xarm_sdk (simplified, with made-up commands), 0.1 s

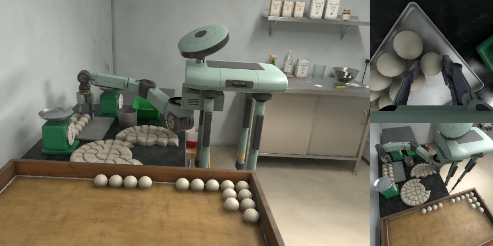R 787 -248 29, 0 0 -100, -70 -71 0, 48. Base. Camera 216 1521 717, -1 -93 -36, -100 -1 6
arm.set_servo_cartesian([787.4, -248.1, 29.0, 179.8, 0.0, -44.4])
arm.set_gripper_position(343)
base.move(0.0, 0.0, 0.0)

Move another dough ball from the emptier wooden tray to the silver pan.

arm.set_servo_cartesian([787.4, -248.2, 28.5, 179.9, -0.1, -44.3])
arm.set_gripper_position(428)
